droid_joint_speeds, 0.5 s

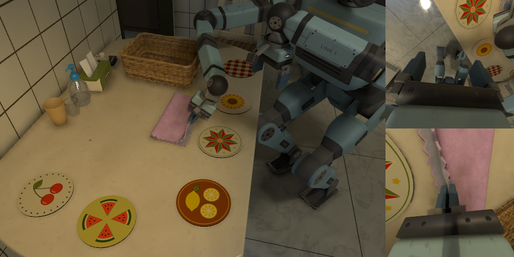R joints 84 21 -97 87 -127 84 27, 703 -105 28, 47 -24 -85, 56 -66 50, 4. L joints 105 30 -84 94 105 -103 67, 581 129 311, 0 0 -100, 0 -100 0, 94. Torso joints 134. Camera 1179 656 797, -39 -62 -68, -85 53 0

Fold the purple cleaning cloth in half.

[0.00, 0.00, -0.01, 0.00, -0.01, 0.00, 0.01, 0.60, 0.00, 0.00, 0.00, 0.00, 0.00, 0.00, 0.00, 0.00, 0.000]
